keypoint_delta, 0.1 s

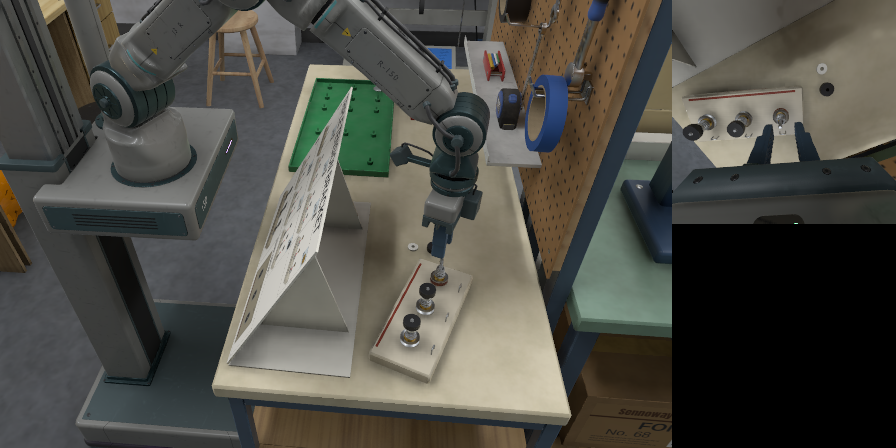R 166 617 646, 0 100 0, 45 0 89, 28. Base. Camera 1546, -1 66 75, 100 1 0

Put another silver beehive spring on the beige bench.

R502505492500500500500500500 B500500500
